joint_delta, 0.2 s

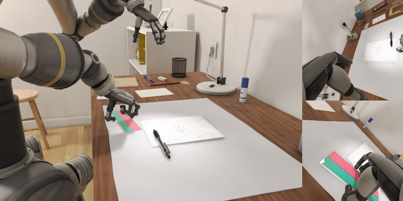R joints 69 7 -107 97 -158 50 -122, 402 178 30, -3 2 -100, 55 83 0, 28, tips 13 13 91, 13 69 91, 5 38 54, -8 35 49, -18 34 44. L joints -22 34 50 143 57 -86 4, 349 392 238, 0 0 -100, -100 0 0, 81, tips 13 10 103, 18 -89 104, 3 -89 105, -11 -90 102, -24 -88 86. Torso joints 233. Camera 826 -351 320, -50 81 -32, 85 53 0

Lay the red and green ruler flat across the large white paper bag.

R522472519461542502493485t500504499i500494499m500500500r500500499l500500500 L500500500499500500500500
